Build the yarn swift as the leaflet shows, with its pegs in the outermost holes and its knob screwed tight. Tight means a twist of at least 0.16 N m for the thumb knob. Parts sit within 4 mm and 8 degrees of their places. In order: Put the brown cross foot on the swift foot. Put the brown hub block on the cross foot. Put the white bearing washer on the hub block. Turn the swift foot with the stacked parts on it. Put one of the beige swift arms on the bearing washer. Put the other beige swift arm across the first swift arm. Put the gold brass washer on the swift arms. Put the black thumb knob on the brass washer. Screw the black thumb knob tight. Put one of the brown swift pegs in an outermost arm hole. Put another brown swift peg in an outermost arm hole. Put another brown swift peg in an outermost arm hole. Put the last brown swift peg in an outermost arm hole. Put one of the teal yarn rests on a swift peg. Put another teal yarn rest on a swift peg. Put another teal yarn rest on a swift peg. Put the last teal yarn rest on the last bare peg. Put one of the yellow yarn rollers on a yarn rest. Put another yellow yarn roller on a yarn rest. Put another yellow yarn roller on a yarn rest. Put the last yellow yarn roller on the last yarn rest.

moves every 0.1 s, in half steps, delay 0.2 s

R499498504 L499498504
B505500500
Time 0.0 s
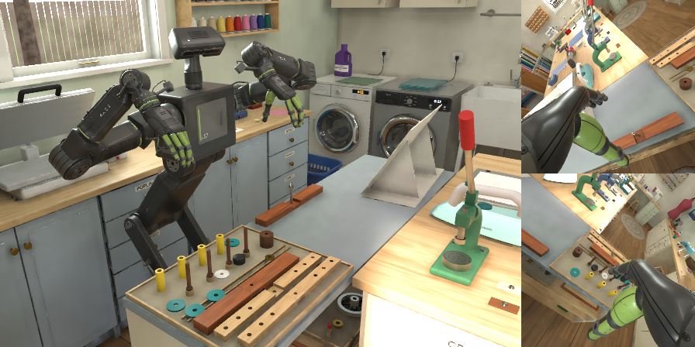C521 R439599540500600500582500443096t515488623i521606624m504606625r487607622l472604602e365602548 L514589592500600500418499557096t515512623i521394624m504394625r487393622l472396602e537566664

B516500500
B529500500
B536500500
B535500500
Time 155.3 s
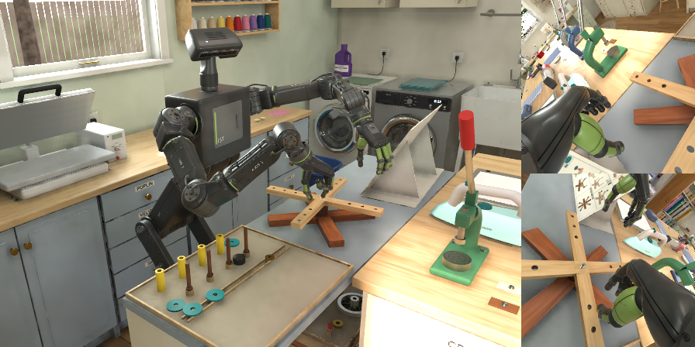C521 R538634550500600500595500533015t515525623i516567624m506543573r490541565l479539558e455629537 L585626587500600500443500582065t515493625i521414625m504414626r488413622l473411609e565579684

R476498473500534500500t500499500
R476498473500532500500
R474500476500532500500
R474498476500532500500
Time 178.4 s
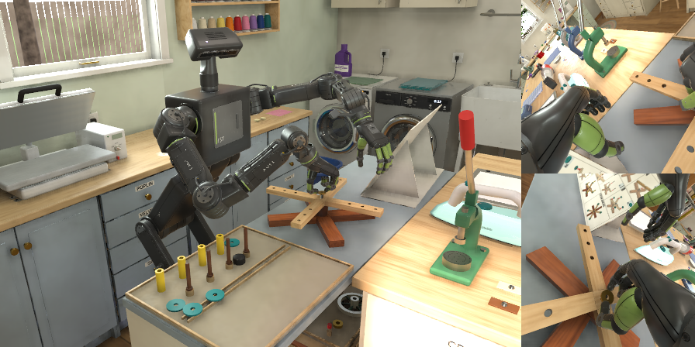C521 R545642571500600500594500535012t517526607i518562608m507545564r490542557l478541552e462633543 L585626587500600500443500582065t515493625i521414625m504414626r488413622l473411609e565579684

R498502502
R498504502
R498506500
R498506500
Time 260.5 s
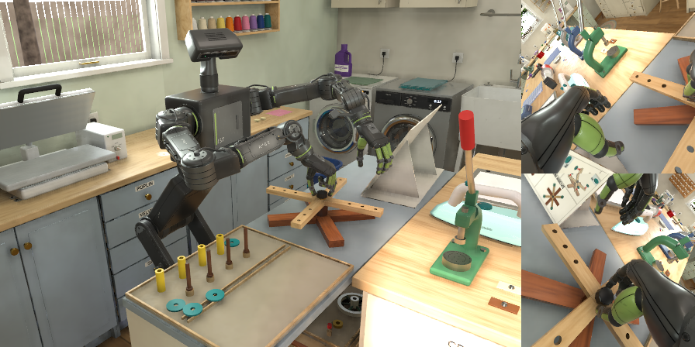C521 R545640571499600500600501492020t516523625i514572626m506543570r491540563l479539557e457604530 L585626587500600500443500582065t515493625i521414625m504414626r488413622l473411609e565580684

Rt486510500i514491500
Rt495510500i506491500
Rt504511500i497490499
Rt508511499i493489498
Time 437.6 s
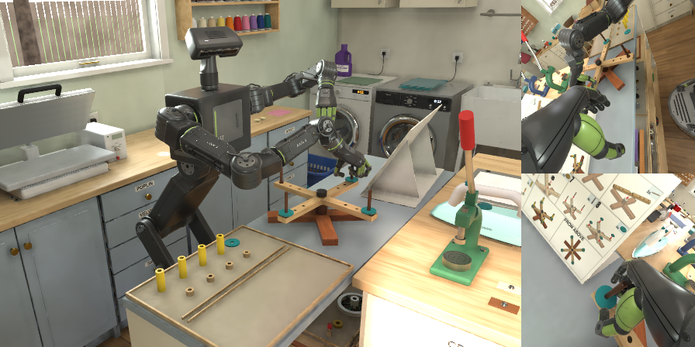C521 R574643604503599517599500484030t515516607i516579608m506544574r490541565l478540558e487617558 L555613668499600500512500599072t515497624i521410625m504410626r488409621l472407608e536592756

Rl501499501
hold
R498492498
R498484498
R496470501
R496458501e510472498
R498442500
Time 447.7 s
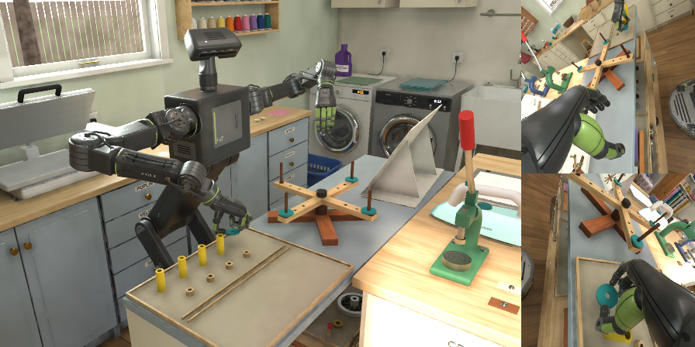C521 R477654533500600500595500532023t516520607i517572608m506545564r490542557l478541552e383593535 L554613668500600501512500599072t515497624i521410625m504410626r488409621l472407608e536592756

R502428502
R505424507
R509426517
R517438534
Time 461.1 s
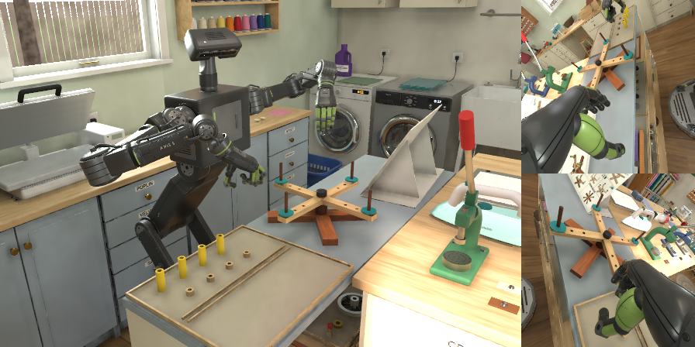C521 R486628552498600507599501513030t516515607i516579607m506544574r490541566l479539560e392602531 L554613668499600500512500599072t515497624i521410625m504410626r488409621l472407608e536593756

R463508433496508499500
R464508435496508501500
R466508438496506501500
R469508444496506499500
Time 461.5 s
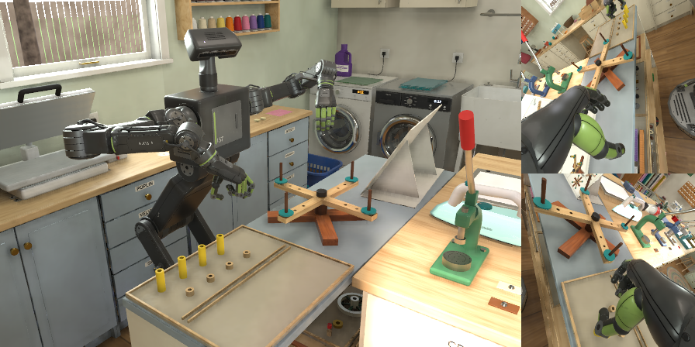C521 R477631535499600503600500506030t516515607i516579607m506544574r490541566l479539560e380586538 L554613668500600500512500599072t515497624i521410625m504410626r488409621l472407608e536592756

R473506456498506498500
R478504465498504500500
R486504476
R494502485498502500500
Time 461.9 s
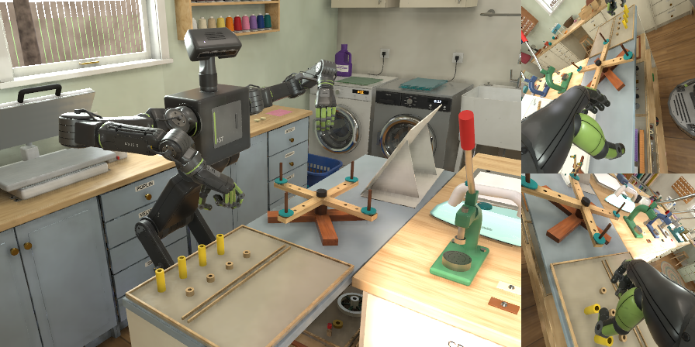C521 R471633524500600501600500502030t516515607i516579607m506544574r490541566l479539560e375580543 L554613668500600501512500599072t515497624i521410625m504410626r488409621l472407608e536592756

hold
hold
hold
R498500500
Ri500500501
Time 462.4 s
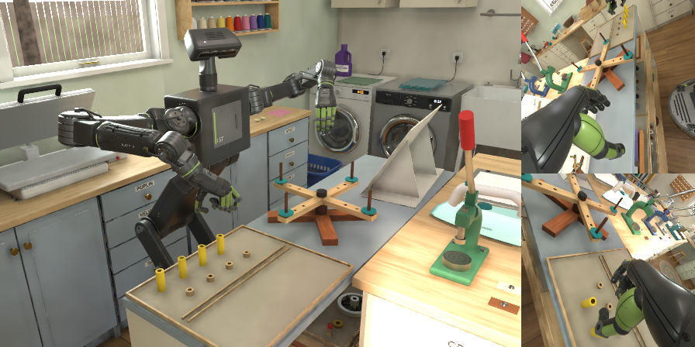C521 R469633520500600500600500501030t516515607i516579607m506544574r490541566l479539560e375579543 L554613668500600501512500599072t515497624i521410625m504410626r488409621l472407608e536592756

R500498500t501498503i500503506m500500504
Rt502492511i502511514m499505522
Rt501482516i504520516m498529544
Rt497477512i506520510m499554544
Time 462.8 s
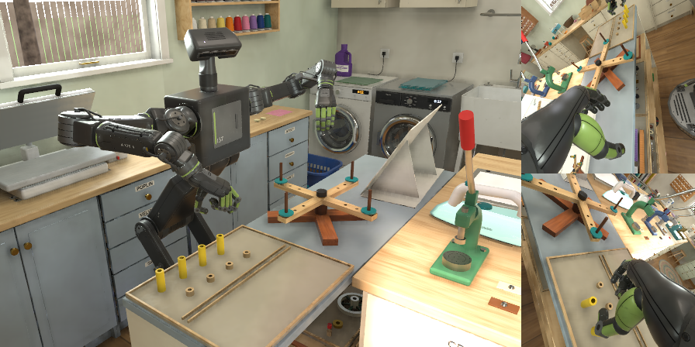C521 R469633520500600500600500501033t516514609i516581612m506543577r490541566l479539560e375579543 L554613668500600501512500599072t515497624i521410625m504410626r488409621l472407608e536592756

Rt499482504i506513502m500551525
Rt499490499i504505499m502536506
Rt500496499
Rm501507500
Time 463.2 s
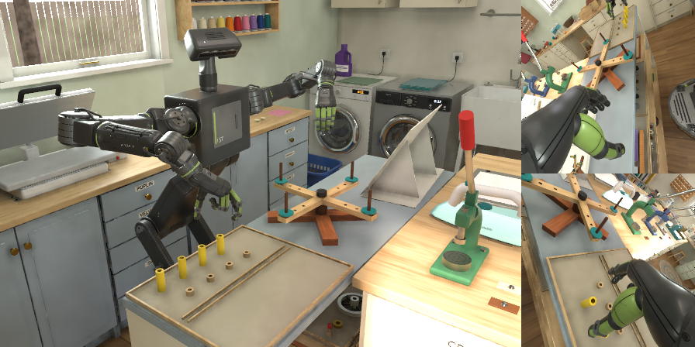C521 R469633520500600500600500501091t515492624i522604625m505591625r490541566l479539560e375579543 L554613668500600501512500599072t515497624i521410625m504410626r488409621l472407608e536592756

hold
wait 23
Rt500502501i501502500m500499500
R500502500t500517502i501491500m500488500
R500508498
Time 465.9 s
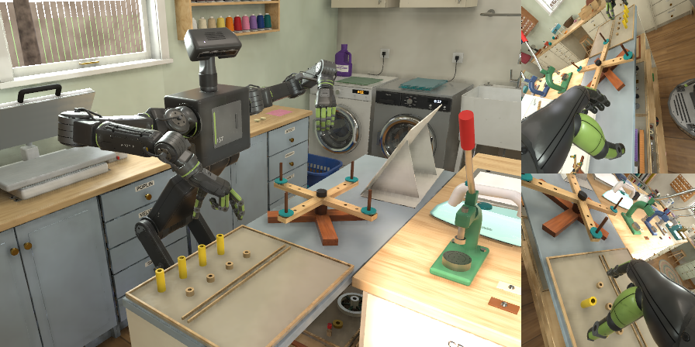C521 R469633520500600500600500501096t515488623i523601626m506606625r490541566l479539560e375579543 L554613668500600501512500599072t515497624i521410625m504410626r488409621l472407608e536592756

R502514498t500512500i500490499m500488500
R502518500i500491500m500488500
R500524498t500500498i500489500m500488500
R500530498t500502498i500488500m500488500
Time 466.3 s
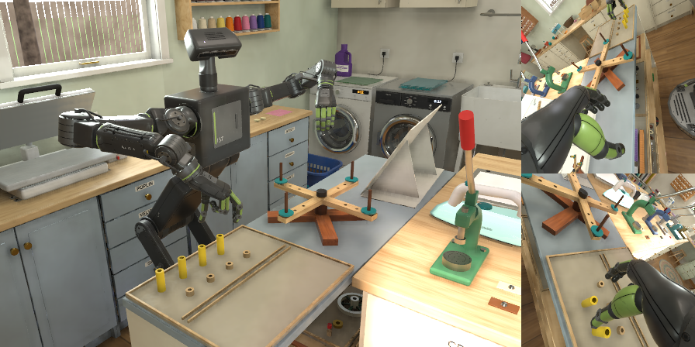C521 R469636520500600500600500501071t515505627i524590625m506593625r490541566l479539560e375579543 L554613668500600501512500599072t515497624i521410625m504410626r488409621l472407608e536592756

R502534498t500510500i500489500m500488500
R502536500t500511500i500495500m500489500
R502532500t500511500i500495500m500495500
R500528500t500510500i500496500m500497500
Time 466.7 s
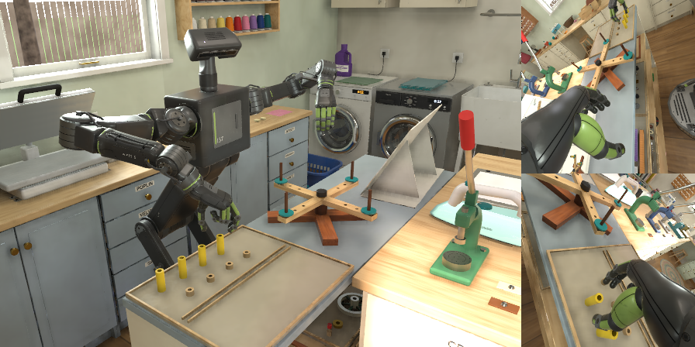C521 R469643519500600500600500501051t515510625i524576626m506577625r490541566l479539560e376580542 L554613668500600501512500599072t515497624i521410625m504410626r488409621l472407608e536592756

R500524500t500502499i500495499m500497499l500500499
R500518502t500503500i500498500m500499500l500501500
R500512502t500502500i500498500m500499500
R500506500t500507499i500497499m500497499r500500498l500500498
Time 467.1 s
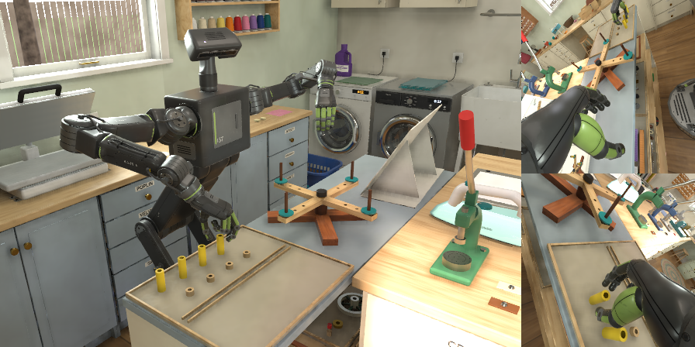C521 R469649519500600500600500501037t515519624i524571625m506571625r490541566l479539559e377582541 L554613668500600501512500599072t515497624i521410625m504410626r488409621l472407608e536592756

R500502500t500501500i500499500m500499500r500499500l501500500
Rt499500500i500502500m500501500
Rl500500501
Rr500500501
hold
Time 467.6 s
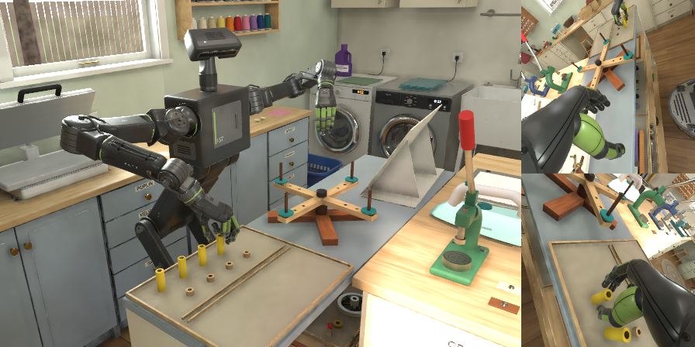C521 R469651519500600500600500501033t515522624i524571625m506571625r490540565l479539559e377582541 L554613668500600501512500599072t515497624i521410625m504410626r488409621l472407608e536592756

hold
R502498500
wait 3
R500498502t500512500i500489500m500489500
hold
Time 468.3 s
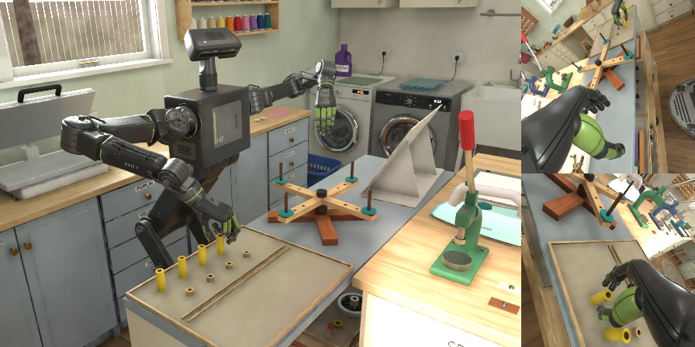C521 R470651519500600500600500501034t515522624i524572625m506571625r490540566l478539559e377583540 L554613668500600501512500599072t515497624i521410625m504410626r488409621l472407608e536592756

R500498502t501503500i500497500m500498500
Rt501505499i499498499m500498499r500501498l500500499
Rt501507498i499497499m500497499r500500497l501500497
Rr500500497
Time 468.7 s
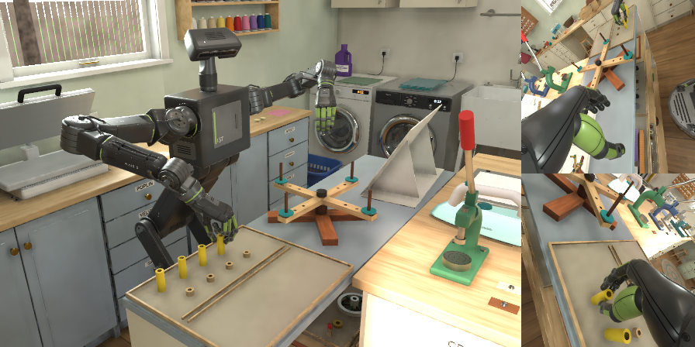C521 R470651520500600500600500501018t515530624i524564625m506564625r490540566l478539559e377582540 L554613668500600501512500599072t515497624i521410625m504410626r488409621l472407608e536592756

Rr500500497l501501497
Rr500500497
Rm500497499r500500497l500500498
Rr500500497l500500498
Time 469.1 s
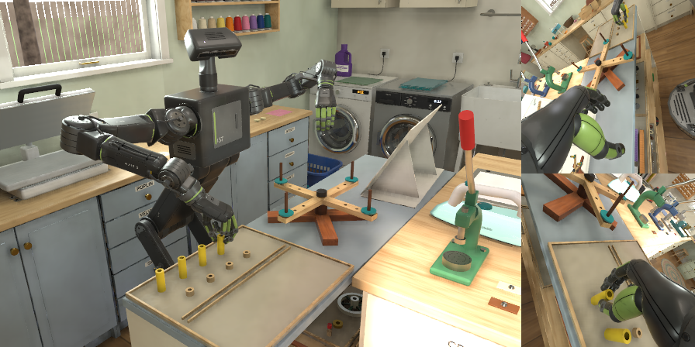C521 R470651520500600500600500501013t516534624i523562625m506562625r490540562l479540556e377582540 L554613668500600501512500599072t515497624i521410625m504410626r488409621l472407608e536592756

Rl500500498
hold
Rr500501499l500501499
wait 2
Rr500501499
hold
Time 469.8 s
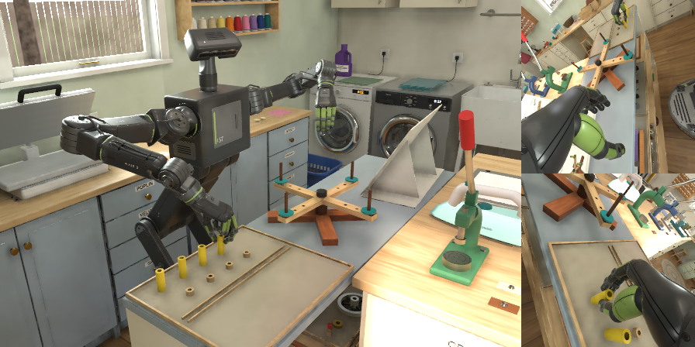C521 R470651520500600500600500501013t516534624i523562625m506562625r490541558l479541553e377582540 L554613668500600501512500599072t515497624i521410625m504410626r488409621l472407608e536592756

hold
R500494500
R500490500
R500488500
R500484502
R500480500
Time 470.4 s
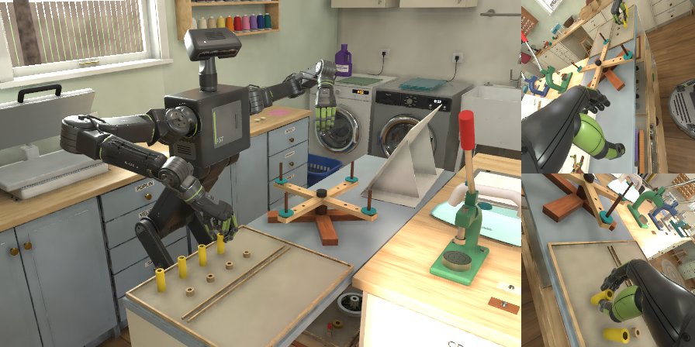C521 R470650519500600500600500501013t516534624i523562625m506562625r490542558l479541553e377582541 L554613668500600501512500599072t515497624i521410625m504410626r488409621l472407608e536592756

R500476500
R500470500
R498464500
R498458500
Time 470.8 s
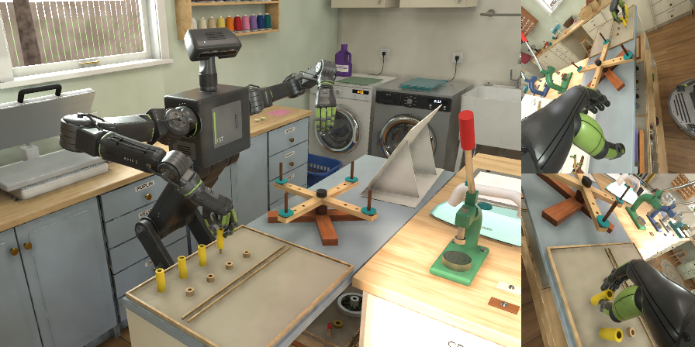C521 R470645519500600500600500501013t516534624i523562625m506562625r490542558l479541553e377581541 L554613668500600501512500599072t515497624i521410625m504410626r488409621l472407608e536592756

R500454500
R500442502
R503430506
R511430517
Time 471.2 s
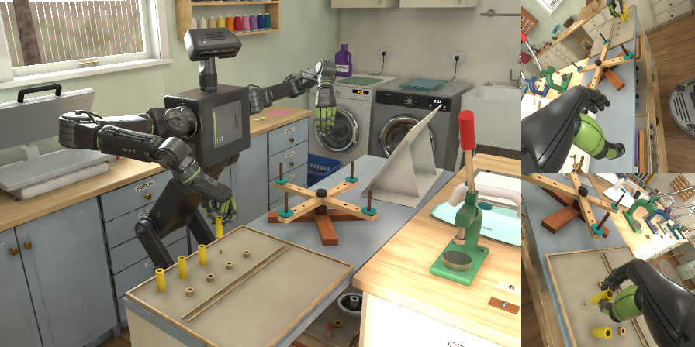C521 R469636519500600500600500501013t516534624i523562625m506562625r490542558l479541553e376580542 L554613668500600501512500599072t515497624i521410625m504410626r488409621l472407608e536592756

R517438530500498502500
R525452545500496502500
R533466556502494500500
R536478561502494500500
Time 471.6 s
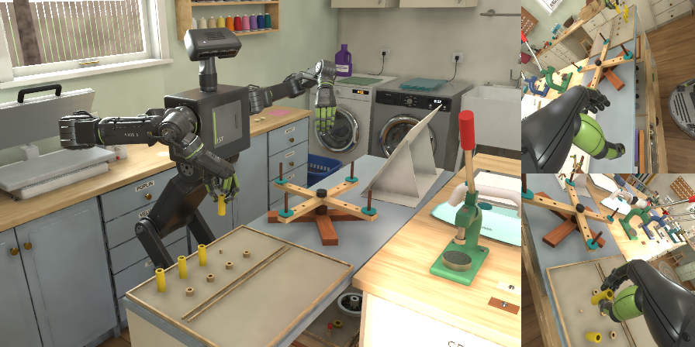C521 R471622523500600500600500501013t516534624i523561625m506562625r490542558l479541553e376581542 L554613668500600501512500599072t515497624i521410625m504410626r488409621l472407608e536592756

R536484563500494500500
R534490564e563578460
R534494564500496500500
R534494566500494500500
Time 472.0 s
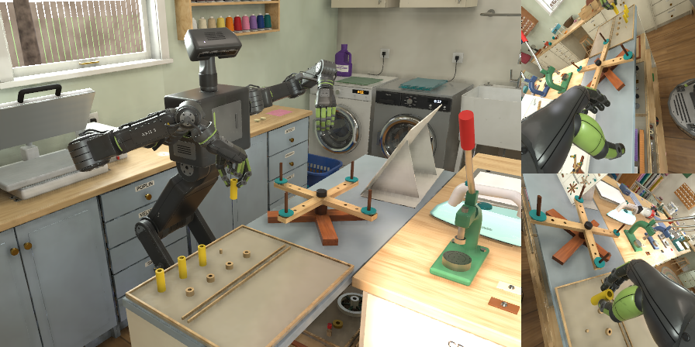C521 R480617538500600500600500506013t516534624i523561625m506562625r490542558l479541553e384593534 L554613668500600501512500599072t515497624i521410625m504410626r488409621l472407608e536592756

R536492565500494500500
R536490565500494500500t499504499m500496499r500501499
R536490565500494500500
R536492565502494500500
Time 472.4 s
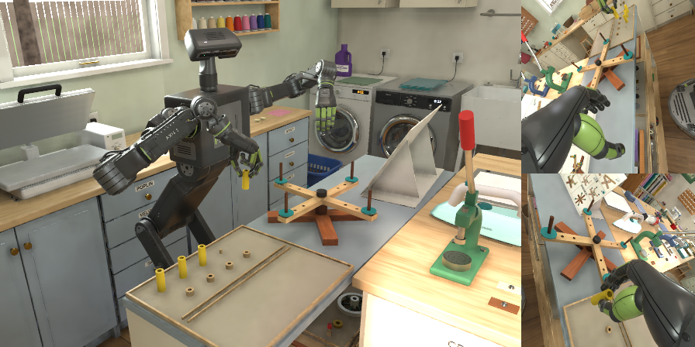C521 R488615552500600500600500509013t516534624i523561625m506562625r490542558l479541553e402606528 L554613668500600501512499599072t515497624i521410625m504410626r488409621l472407608e536593756

R536492565502494500500
R534492564500496500500
R534490564500496500500
R534490564500494500500
